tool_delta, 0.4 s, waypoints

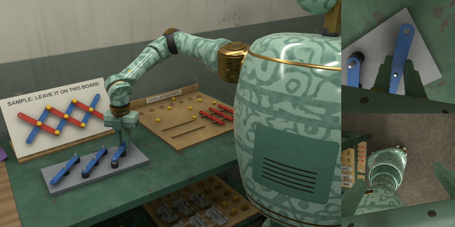R 705 296 908, 0 100 0, 82 0 -57, 110. L -179 577 991, 0 100 0, 97 0 -24, 19. Base. Camera 628, -1 42 91, 100 3 0

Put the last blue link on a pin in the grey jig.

R500500500 L500500508500500500495
